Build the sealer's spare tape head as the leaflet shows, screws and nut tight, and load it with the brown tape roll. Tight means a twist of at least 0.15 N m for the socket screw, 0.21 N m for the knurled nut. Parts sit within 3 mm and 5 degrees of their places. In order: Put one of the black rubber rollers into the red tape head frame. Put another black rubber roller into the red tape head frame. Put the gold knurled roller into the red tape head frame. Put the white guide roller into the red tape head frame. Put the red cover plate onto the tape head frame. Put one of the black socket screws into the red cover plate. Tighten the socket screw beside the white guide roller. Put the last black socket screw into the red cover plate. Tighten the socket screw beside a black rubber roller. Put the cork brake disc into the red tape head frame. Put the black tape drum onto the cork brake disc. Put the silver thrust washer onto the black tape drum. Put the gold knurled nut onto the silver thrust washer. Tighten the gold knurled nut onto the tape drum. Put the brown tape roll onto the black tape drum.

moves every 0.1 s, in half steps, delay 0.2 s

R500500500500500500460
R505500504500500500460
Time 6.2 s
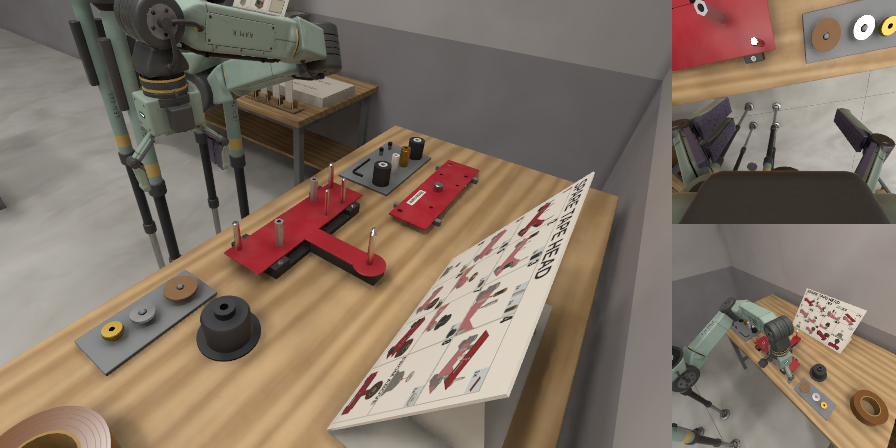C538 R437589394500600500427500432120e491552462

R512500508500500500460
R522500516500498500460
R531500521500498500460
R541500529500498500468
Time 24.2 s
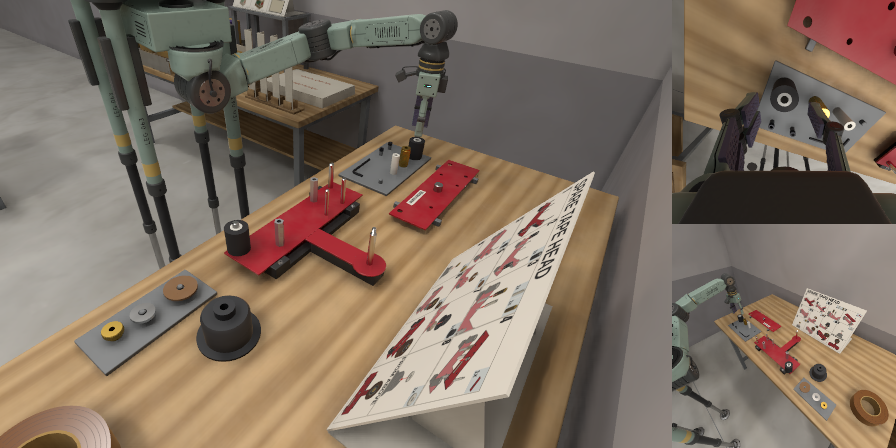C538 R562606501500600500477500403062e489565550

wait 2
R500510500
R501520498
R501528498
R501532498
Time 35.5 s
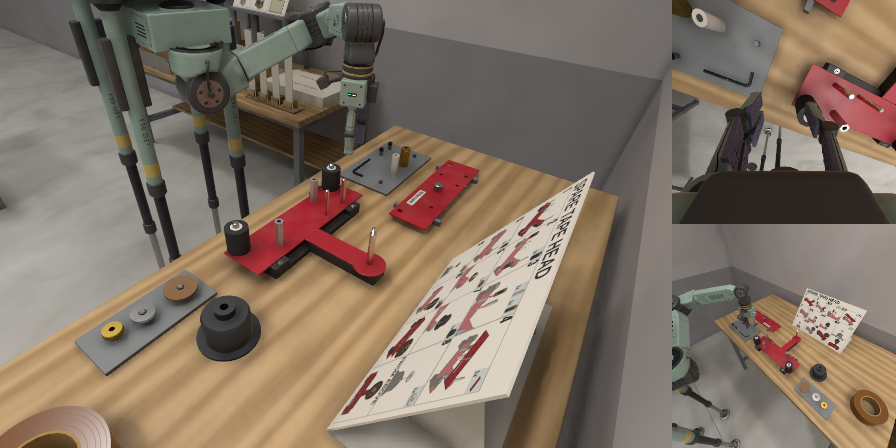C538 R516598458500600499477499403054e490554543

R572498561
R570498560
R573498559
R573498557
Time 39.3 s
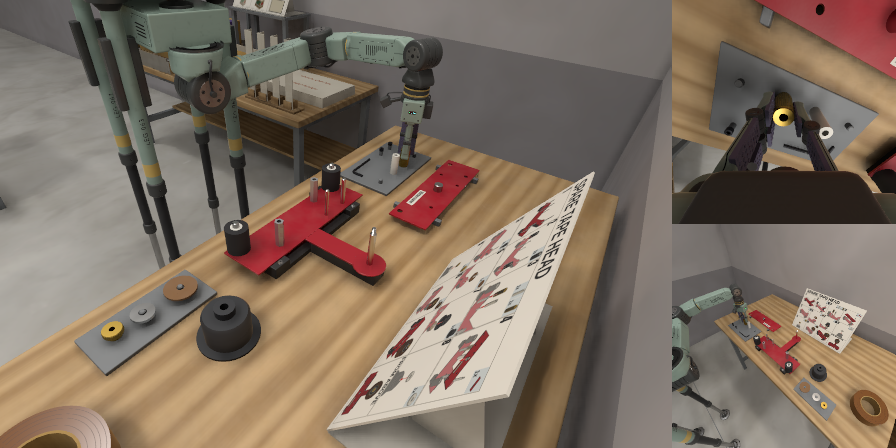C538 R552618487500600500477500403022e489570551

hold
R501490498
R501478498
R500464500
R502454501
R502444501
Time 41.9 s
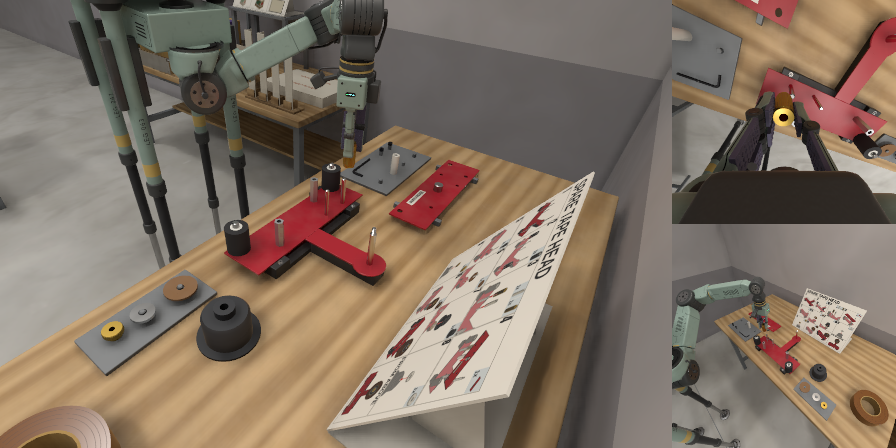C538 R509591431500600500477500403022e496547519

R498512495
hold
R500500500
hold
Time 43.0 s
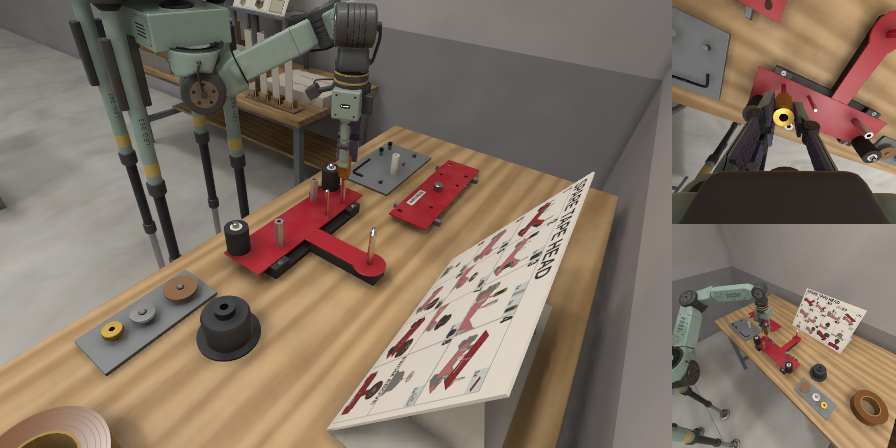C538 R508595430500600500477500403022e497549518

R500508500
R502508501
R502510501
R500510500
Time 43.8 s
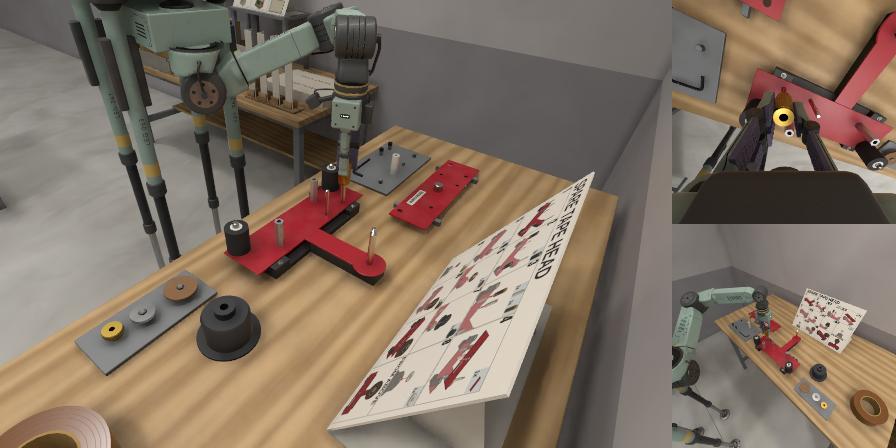C538 R508599430500600500477500403022e498551519

R499510502
R499510502
R500508500
R500508500
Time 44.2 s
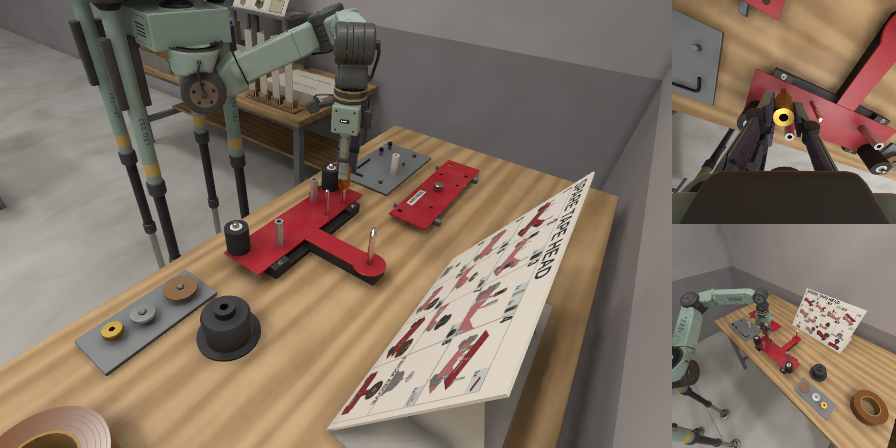C538 R508602430500600500477500403022e498551519

R500508500
R500510500
R498510499
R498508499
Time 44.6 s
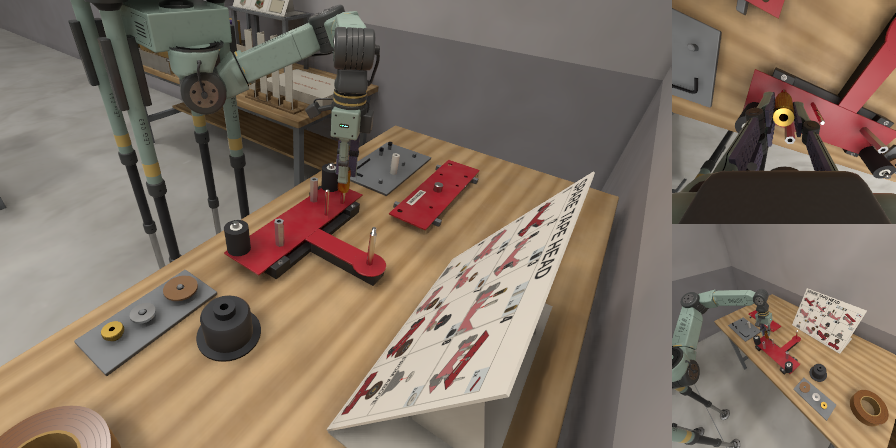C538 R508604430500600500477500403022e498552519

R500508500
R500508500
R500508500
R500510500
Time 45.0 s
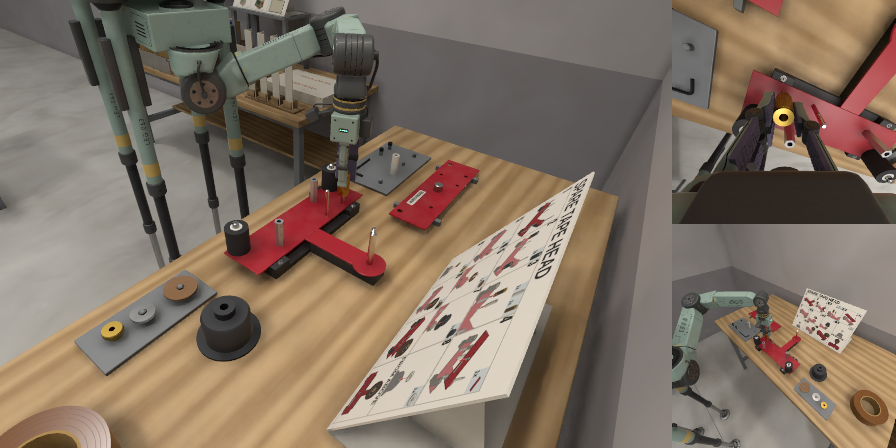C538 R508606430500600500477500403022e499553519

R499510502
R499510502
R502508501
R500510500
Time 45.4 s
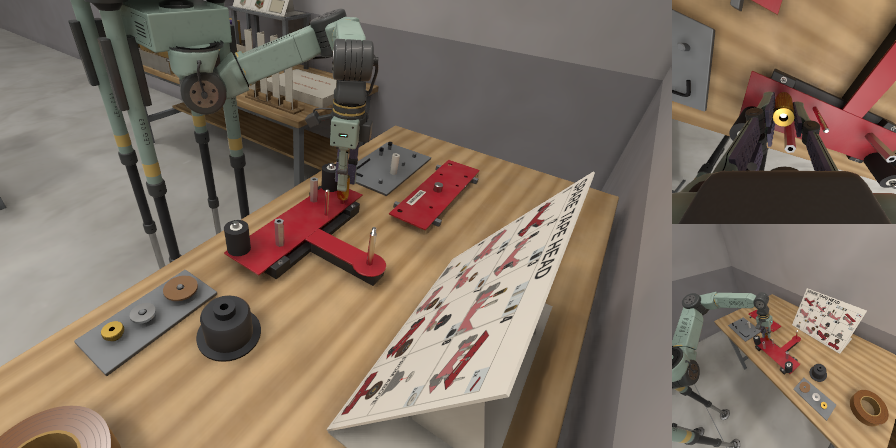C538 R508609430500600500477500403022e499554519

R500510500
R500510500
R500510500
hold
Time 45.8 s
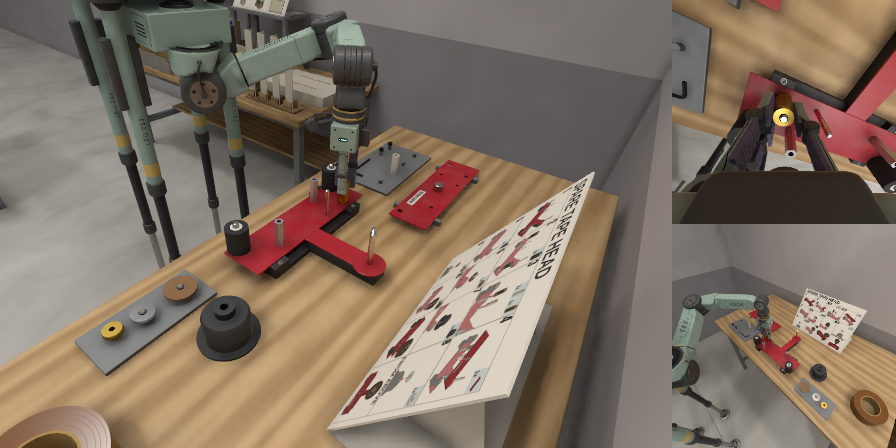C538 R508611430500600500477500403022e499555520

hold
R500502500500500500515
hold
hold
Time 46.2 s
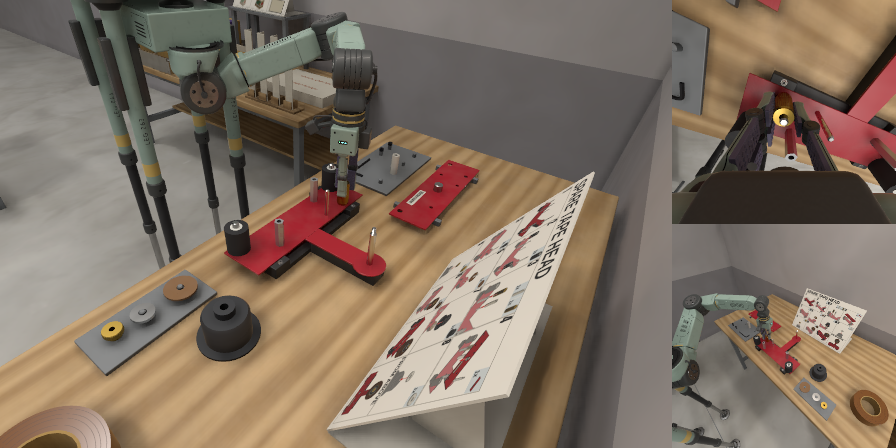C538 R508612430500600500477500403022e500556520

hold
R500500500
hold
hold
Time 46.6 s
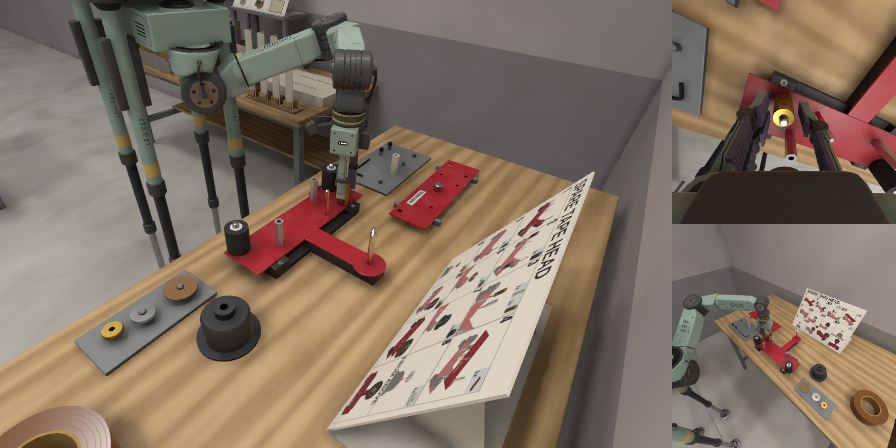C538 R508612430500600500477500403038e500556520

R500492500
R500480500
R500468500
R502460501
R504452501
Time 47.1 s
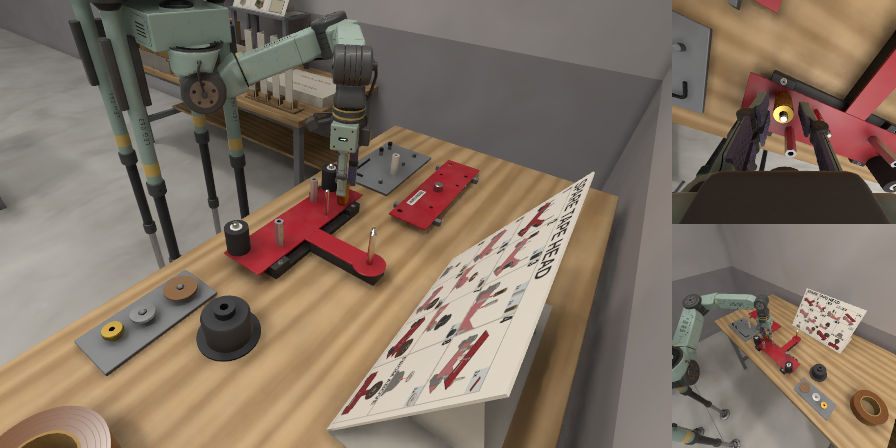C538 R508609430500600500477500403038e499554520

R506448508
R520458528
R536474548
R547488559
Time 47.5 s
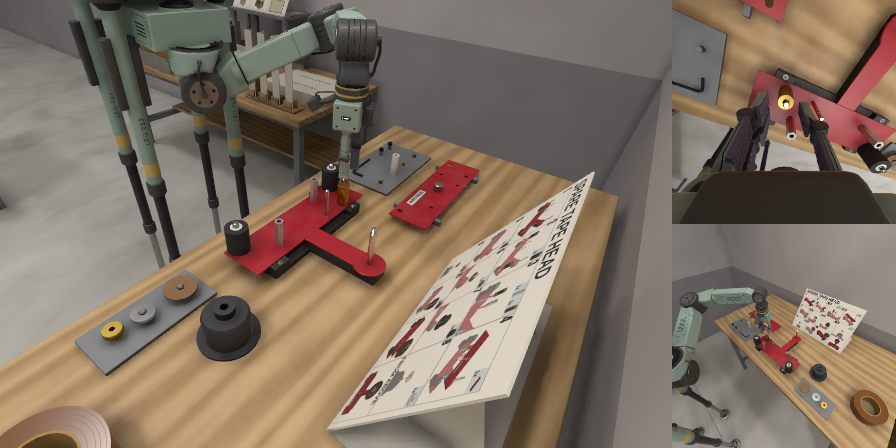C538 R509599431501600500477500403038e498551520

R552496564e486506546
R553500567
R553500567
R549500566
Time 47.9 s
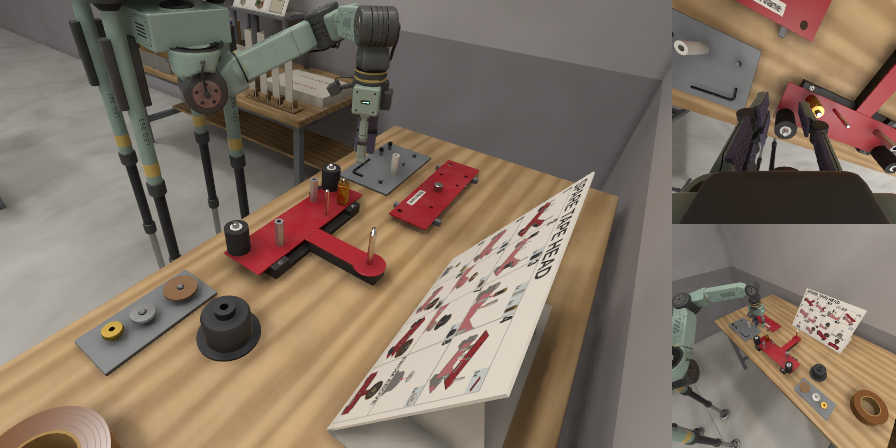C538 R520597445500600500477500403038e495552529

R549498568
R551498568
R551502568
R548510563
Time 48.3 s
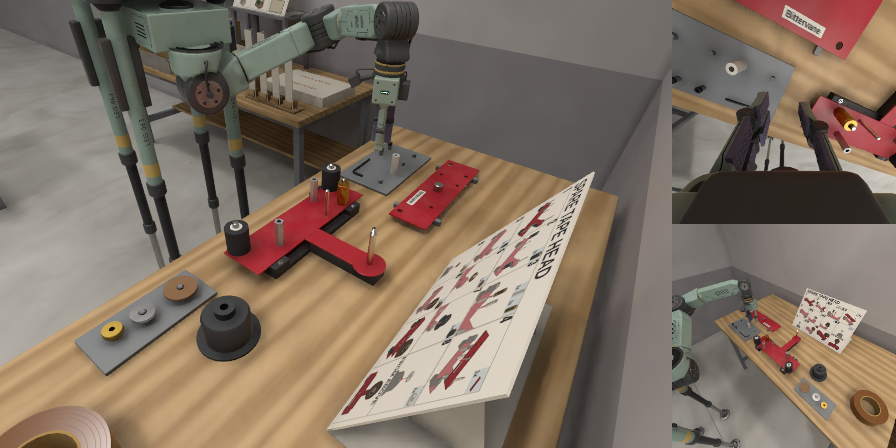C538 R532596461500600499477499403038e492555540

R544516555
R536526544
R524536529
R514536515
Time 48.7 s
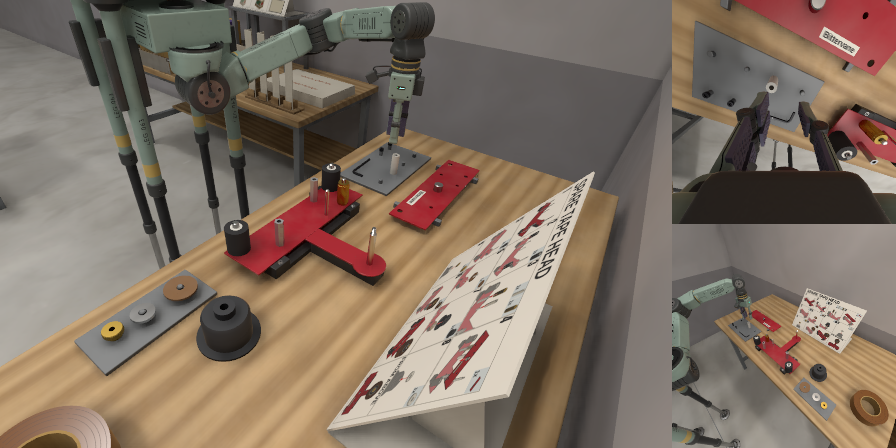C538 R542600473500600500477500403038e490559545

R506532506e500508506
R504524501
R502516501
hold
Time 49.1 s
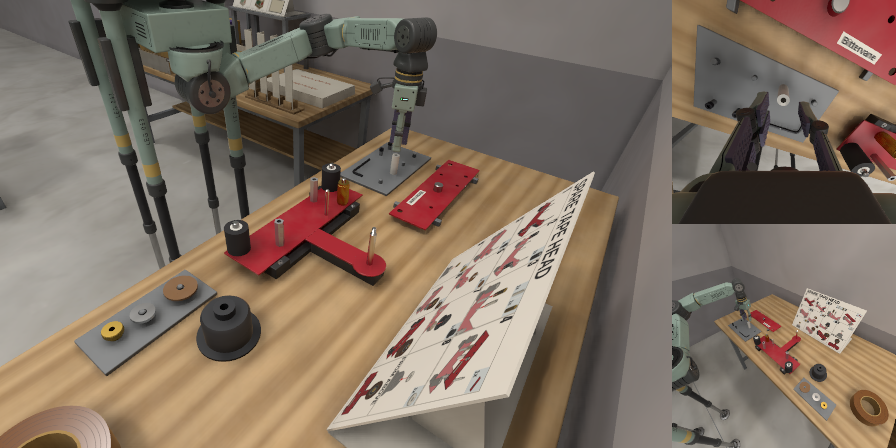C538 R544607476500600500477500403038e490561547

hold
hold
R500508500
R501516498
R501526498
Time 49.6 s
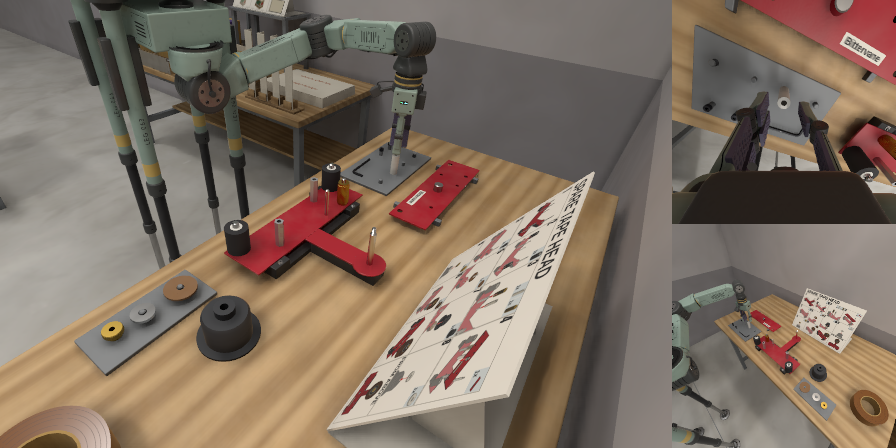C538 R544608476500600500477500403038e490562547

R501530498
R502530501
R500528500
R500522500
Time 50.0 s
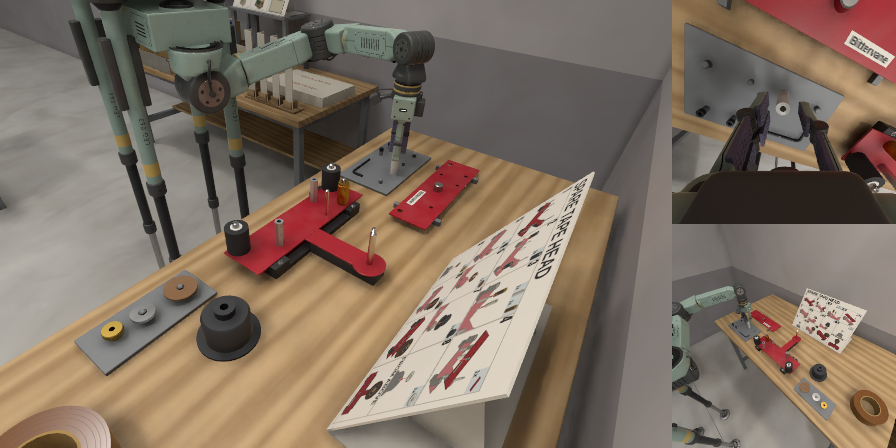C538 R544614475500600500477500403038e491565547

R500512500
R500506500
hold
hold
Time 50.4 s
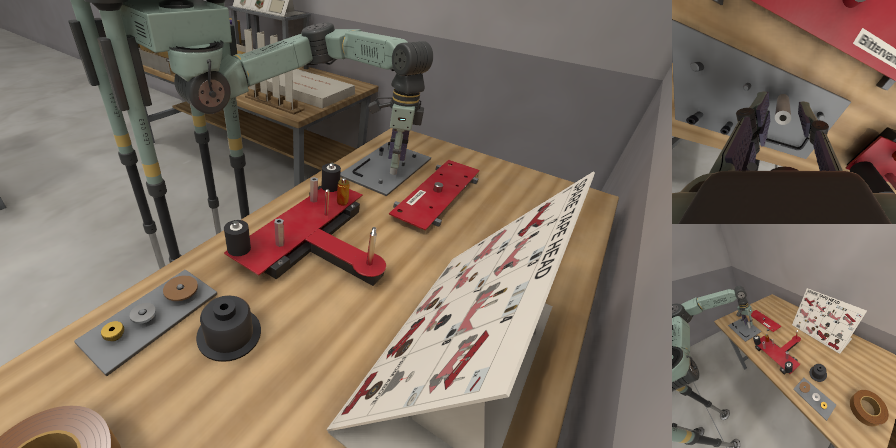C538 R544618475500600500477500403038e491567548

hold
R500500500500500500470
hold
hold
hold
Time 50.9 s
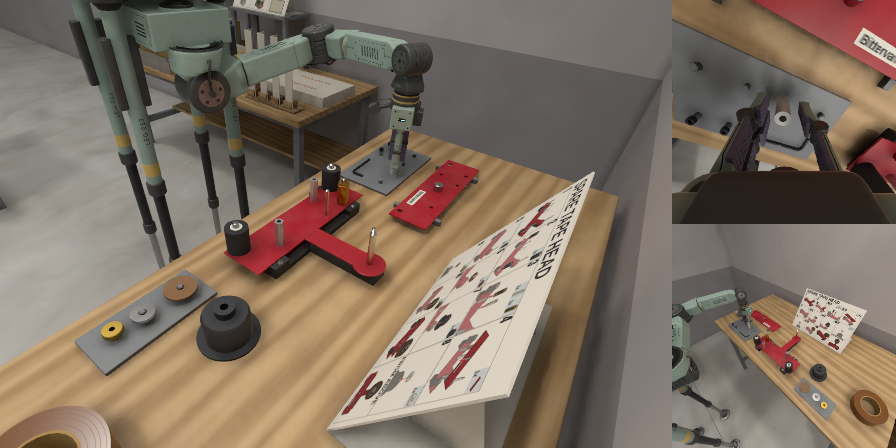C538 R544618475500600500477500403033e491567548

hold
hold
hold
hold
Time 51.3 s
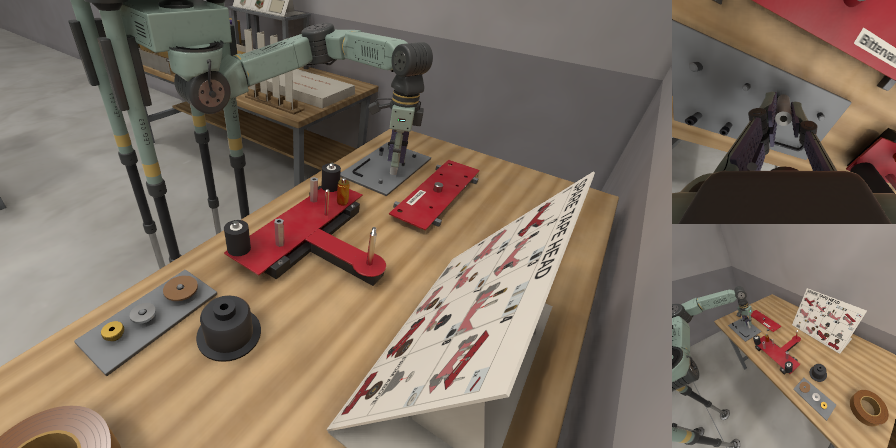C538 R544618475500600500477500403017e491567548

hold
hold
R500490500
R500480500
R499468502
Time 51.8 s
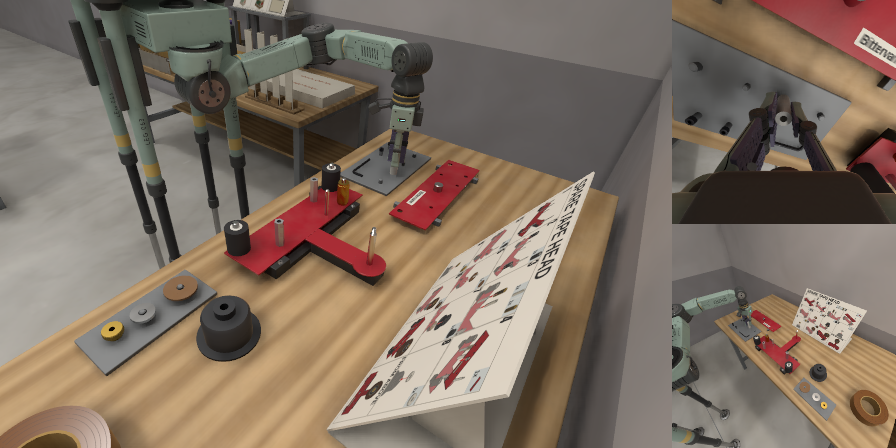C538 R544617475500600500477500403017e491567548

R500460500
R500452500
R499442497
R498430495
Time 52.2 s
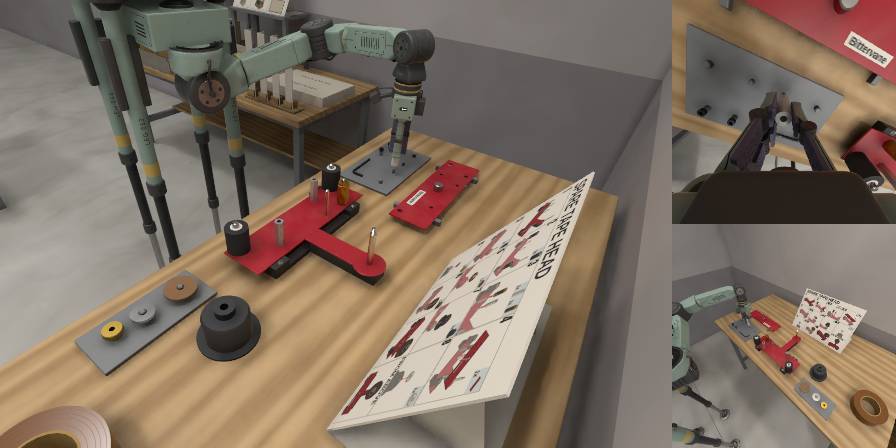C538 R544610475500600500477500403017e490564547

R491426489
R476436471
R461450453
R453474441
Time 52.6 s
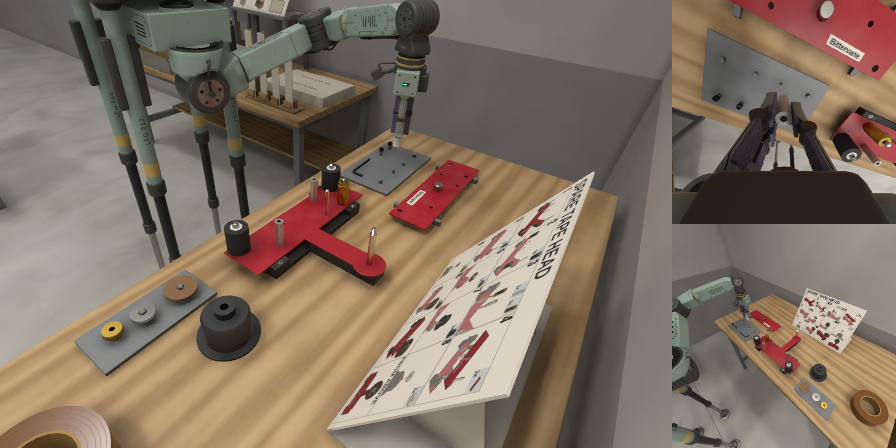C538 R541594472500600500477500403017e490555543

R451490434
R449498432
R448500431e508484465
R445498432
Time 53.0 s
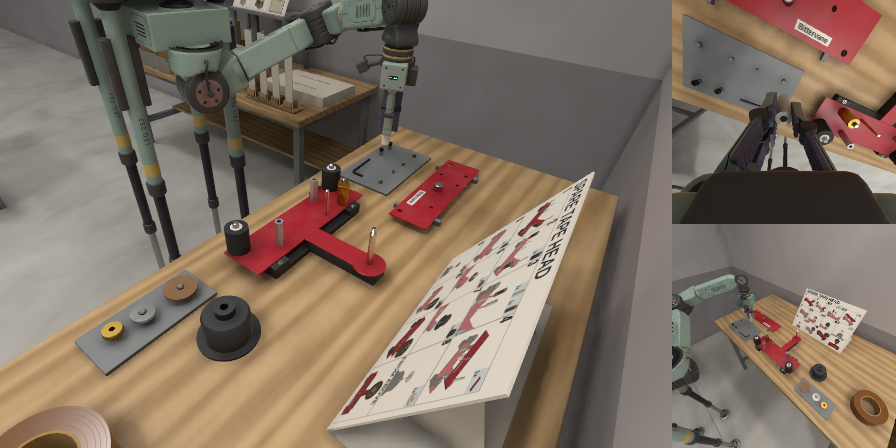C538 R532590460501600500477500403017e491552538

R445498432
R448498431
R448498429
R448498431
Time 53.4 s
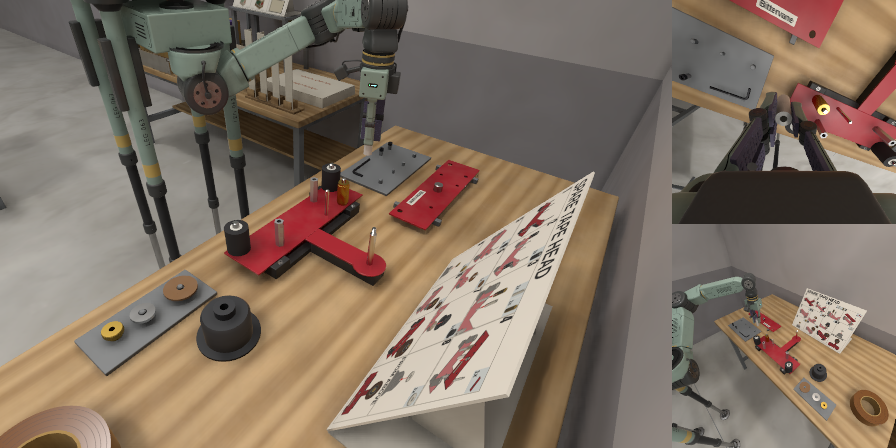C538 R519590443501600500477500403017e494548528

R446500435
R446500435e516506446
R453500439e519514445
R461500448
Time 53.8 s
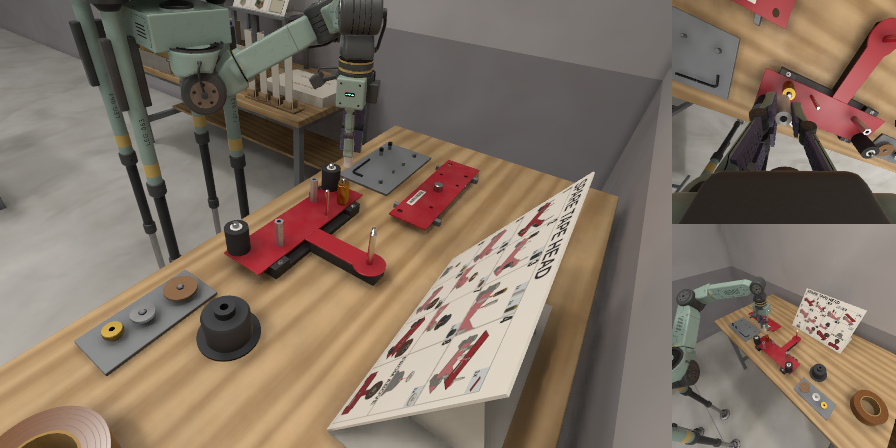C538 R507590428501600500477500403017e496547516

R466502457
R478512471
R489522482
R497522490
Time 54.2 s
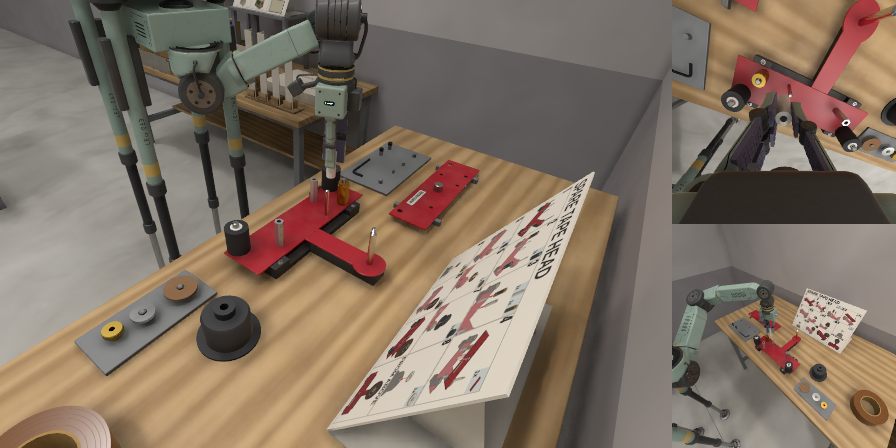C538 R500591419501600500477500403017e498548507

R501516498
hold
hold
R500500500
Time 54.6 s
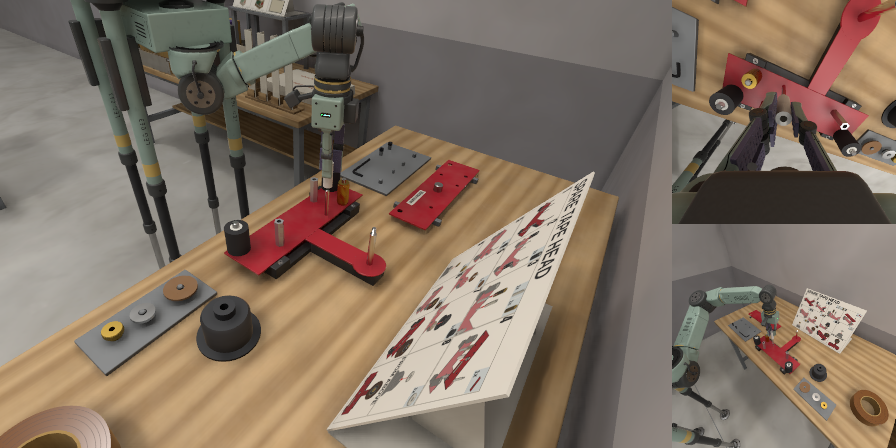C538 R500594418500600500477500403017e499549507

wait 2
R500502500
R498506499
R498510499
R498510499
R500510500
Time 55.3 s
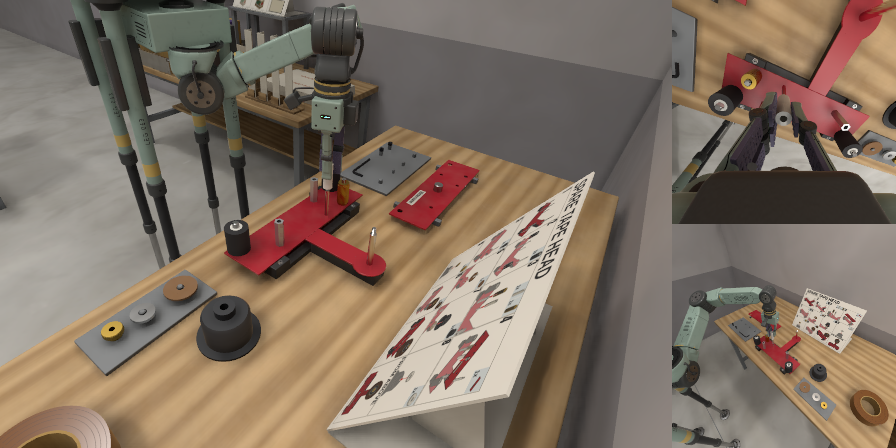C538 R500596418500600500477500403017e499550507

R500510500
R500510500
R500510500
R500512500
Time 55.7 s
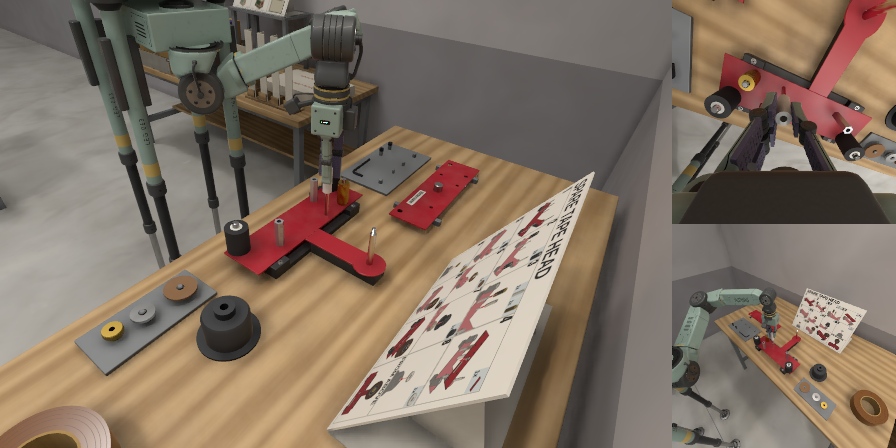C538 R499598417500600500477500403017e500551507

R500512500
R500510500
R500510500
R500510500
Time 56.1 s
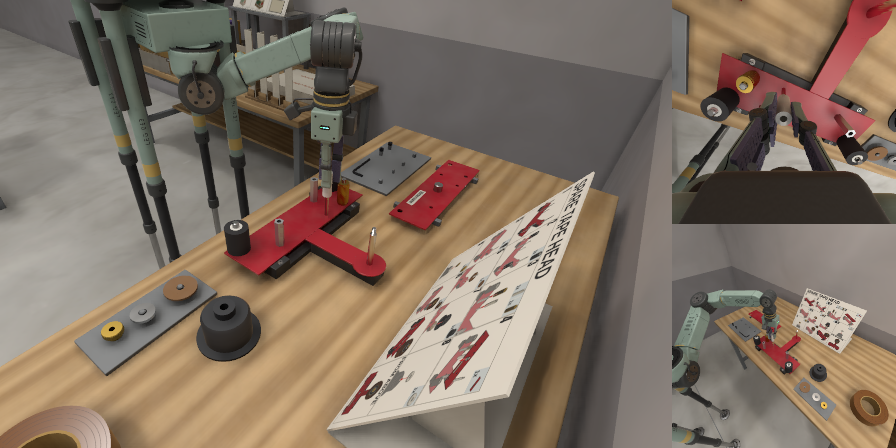C538 R499600418500600500477500403017e500552507

R500510500
R500510500
R500510500
R500510500
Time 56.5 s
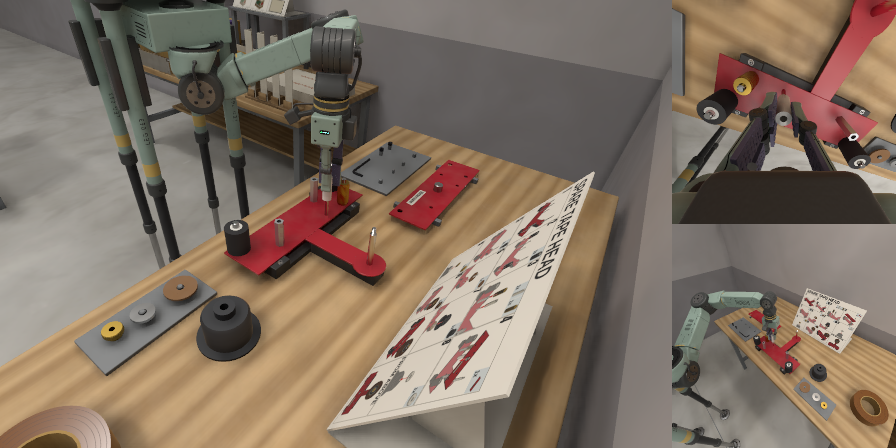C538 R499602418500600500477500403017e500553507

R500508500
R500510500
R500512500
R500512500
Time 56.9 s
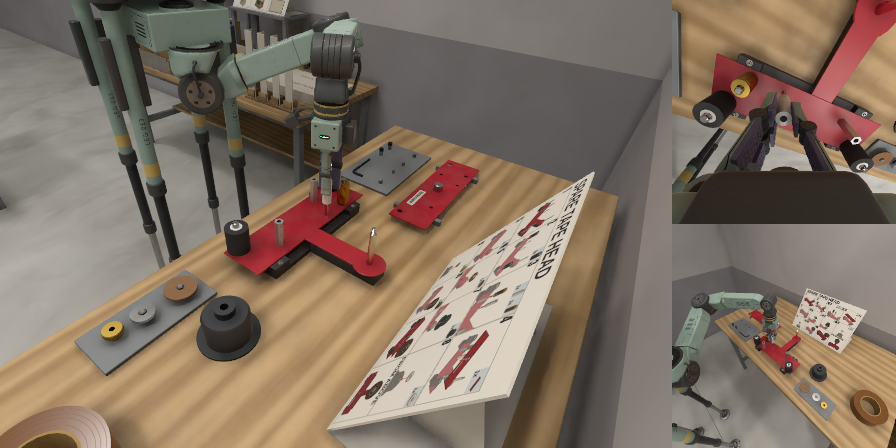C538 R499605417500600500477500403017e501554507

R500512500
R500510500
R500510500
R500510500
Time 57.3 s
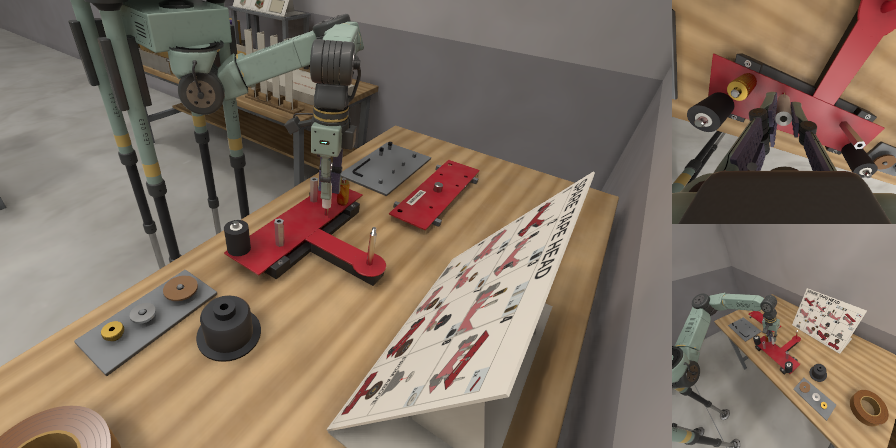C538 R500607418500600500477500403017e501555507

R500512500
R500512500
R500510500
R500510500
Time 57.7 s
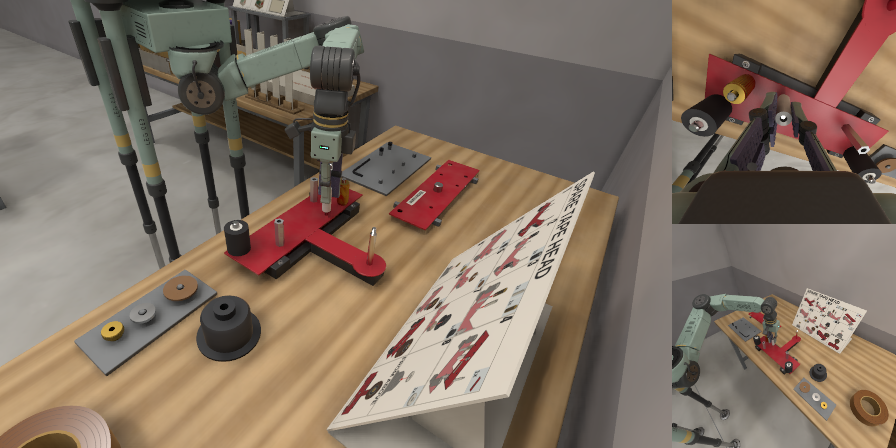C538 R499610417500600500477500403017e502556508

R500510500
R500510500
R500510500
hold
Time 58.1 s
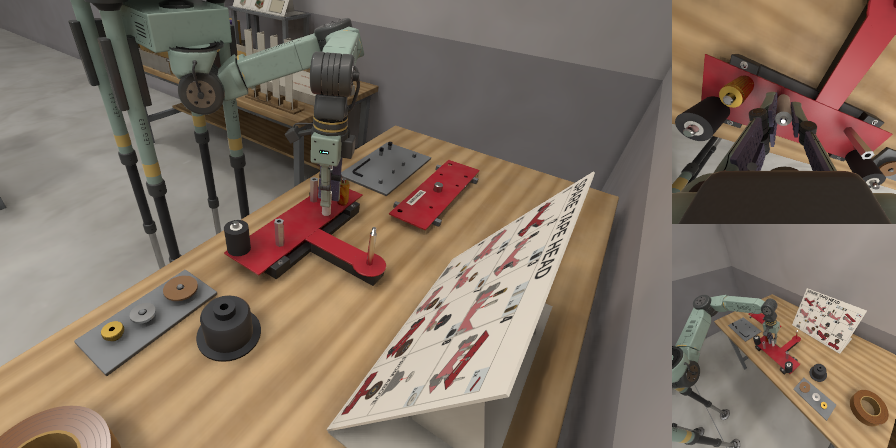C538 R500612418500600500477500403017e502557508

R500502500
hold
hold
R500502500500500500521
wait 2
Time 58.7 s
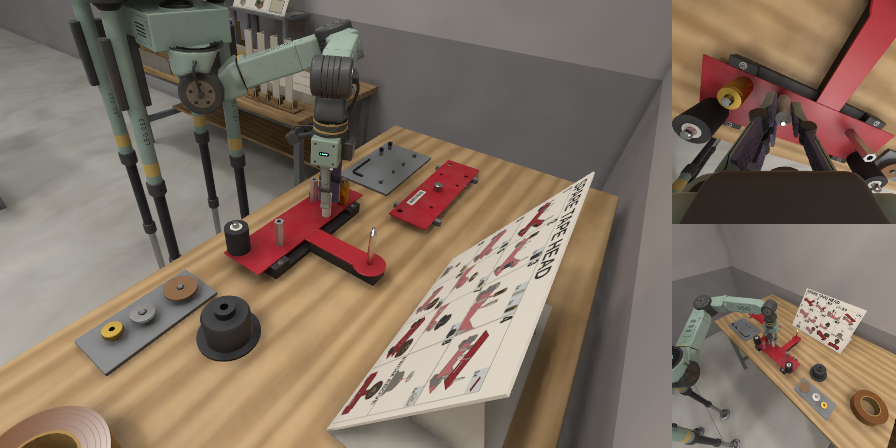C538 R500612418500600500477500403017e502557508

hold
hold
hold
hold
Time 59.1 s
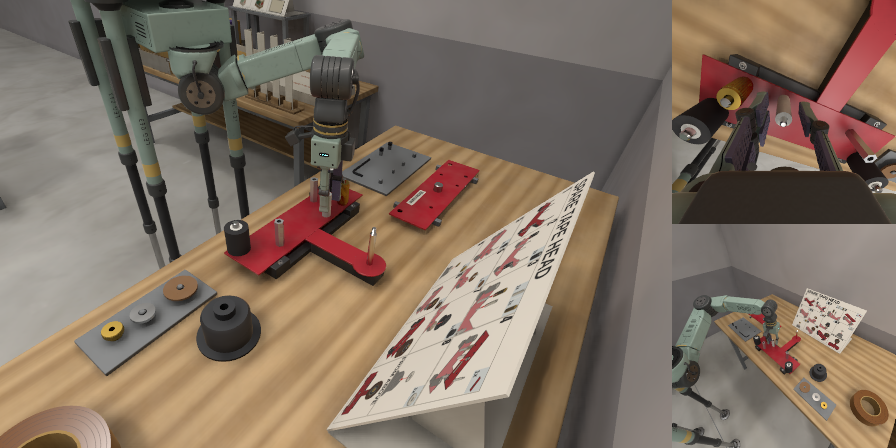C538 R500613418500600500477500403038e502558508

hold
R500490500
R500480500
R500470500
R502462501
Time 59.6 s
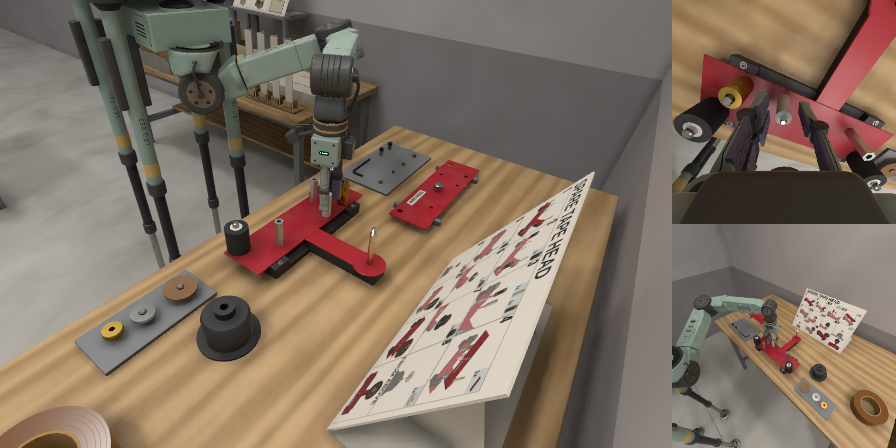C538 R500611418500600500477500403038e502557508

R504450501
R511448506
R536462519
R561478532500502500500
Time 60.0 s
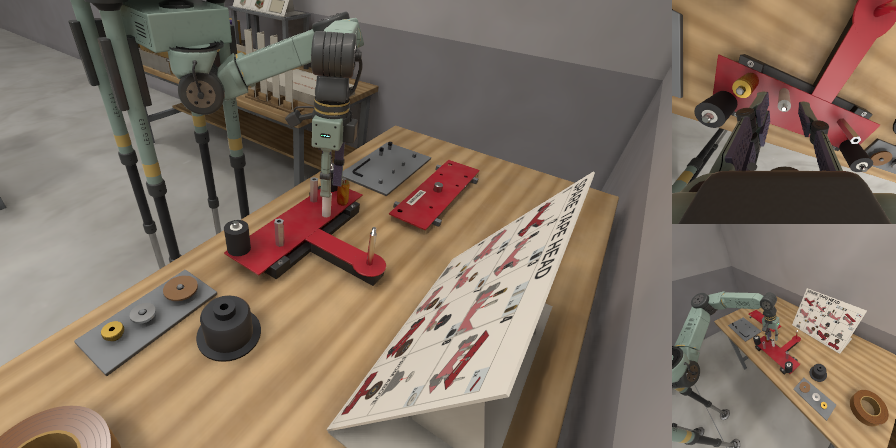C538 R501601418500600500477500403038e500553508

R574494538500506500500
R576500537500508500500
R578502538502508501500
R579502540502508501500
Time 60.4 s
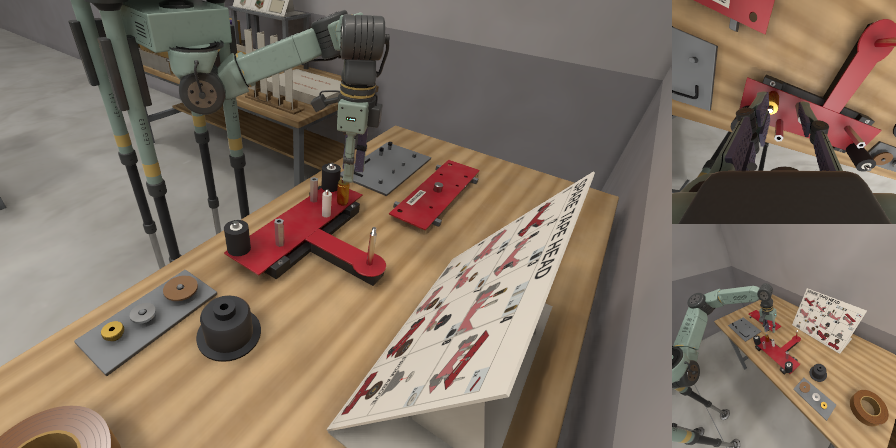C538 R515598426500600499474500404038e500554513

R581500543501510498500
R581500543501510498500
R581500541500508500500
R584500539501508498500
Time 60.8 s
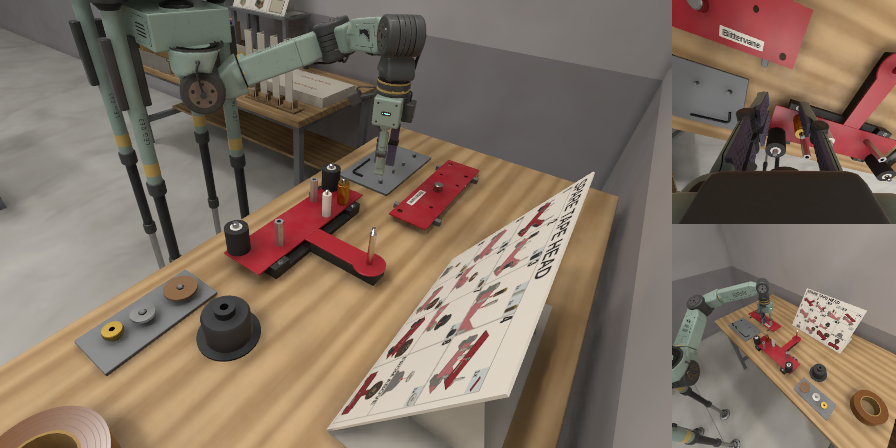C538 R533598435500600500467500406038e501557516

R582500539501510498500
R576500537501510498500
R576504537501508498500
R579508536501508498500
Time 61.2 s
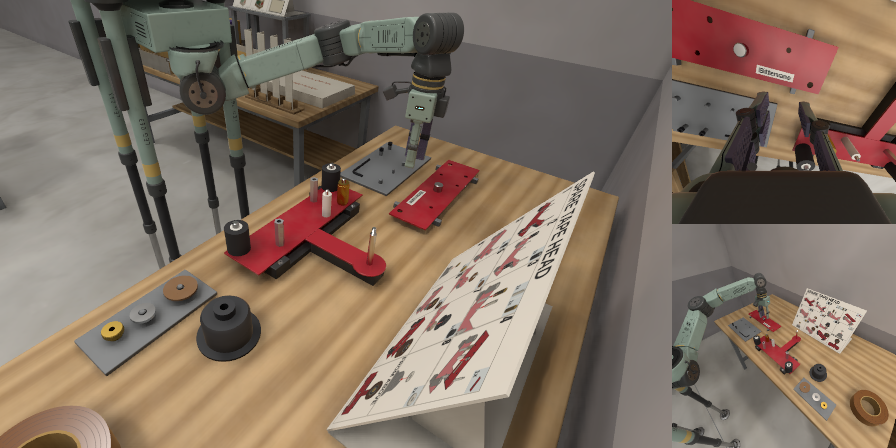C538 R548598442499600500461500408038e501559516

R574520532499506497500
R559534525499504497500
R540544518501502498500
R519548511
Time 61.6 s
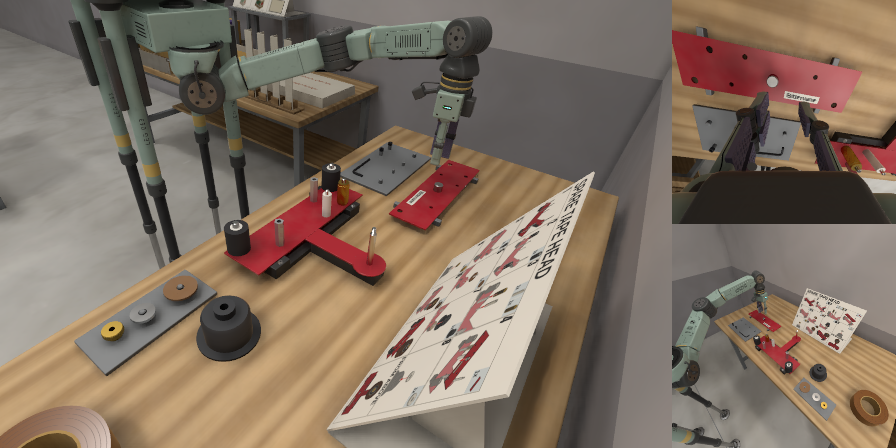C538 R566602451499600500456499410038e503563512

R507544505
R504534501
R501524498
R501516498
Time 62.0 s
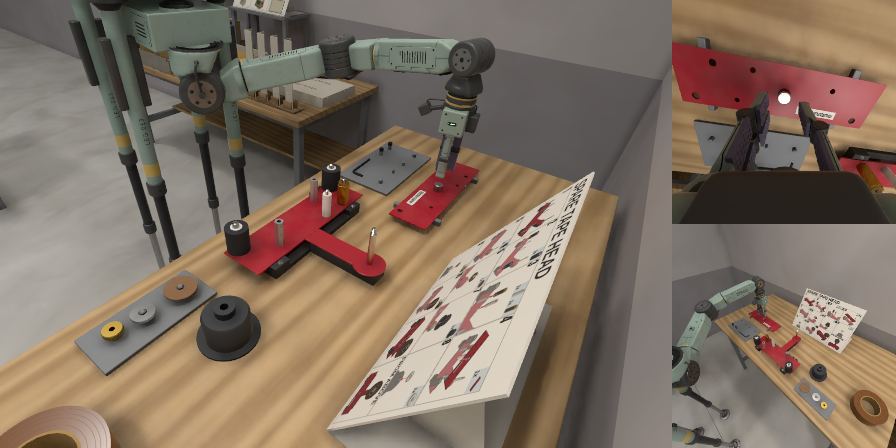C538 R569612452500600500456500410038e504567513

R500508500
hold
hold
hold
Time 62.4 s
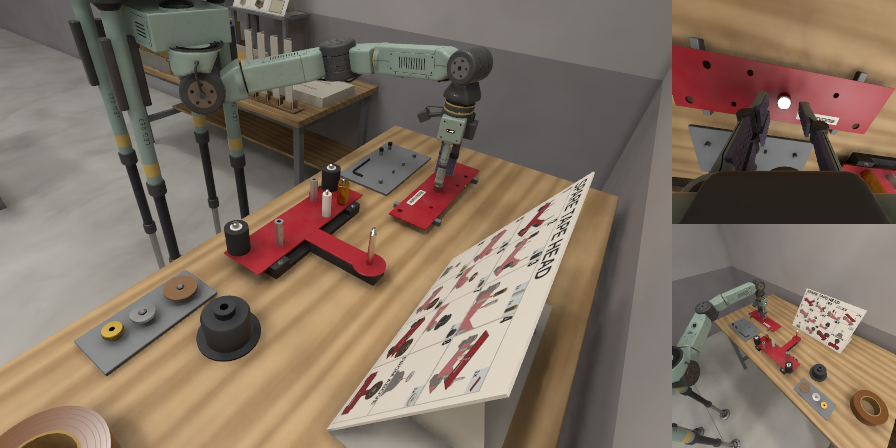C538 R569614452500600500456500410038e504568514

R500508500
R500514500
R500522500
R498526499
R498528499
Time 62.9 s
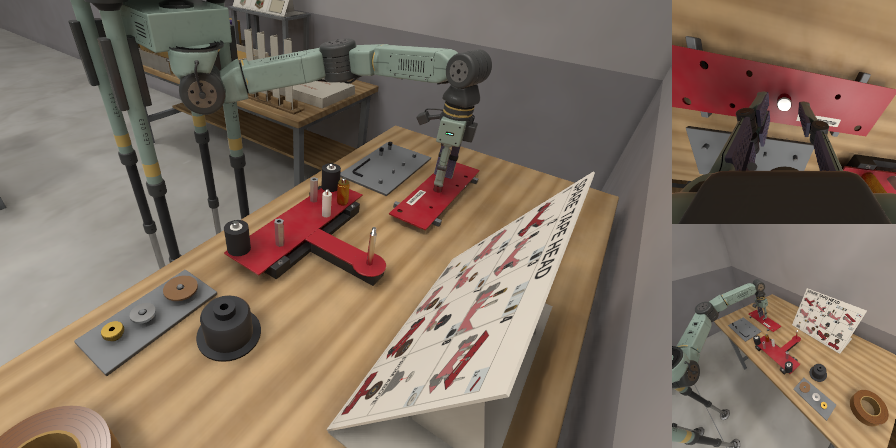C538 R569617452500600500456500410038e504570514

R500526500
R500518500
R500510500
R500504500
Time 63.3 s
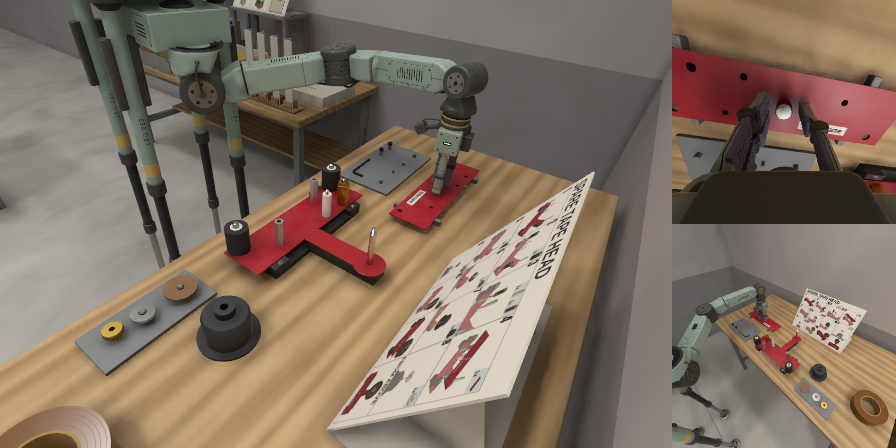C538 R569622452500600500456500410038e505572515

R500502500
hold
hold
R500500500500500500469
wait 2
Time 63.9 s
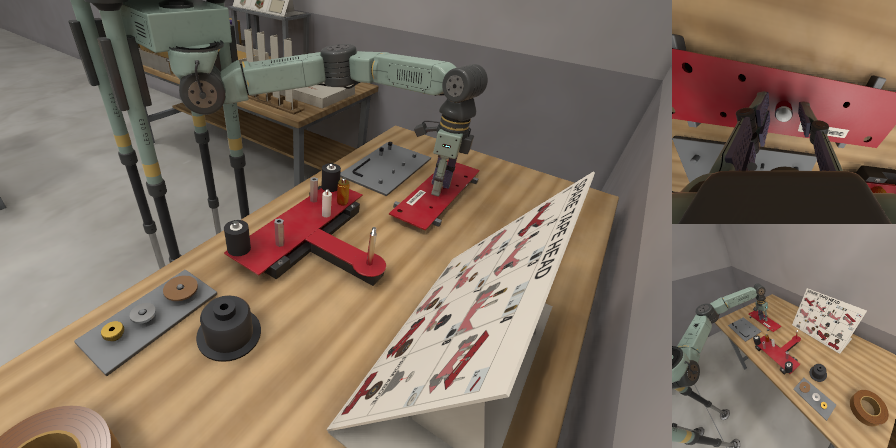C538 R569622452500600500456500410038e505573515

hold
hold
hold
hold
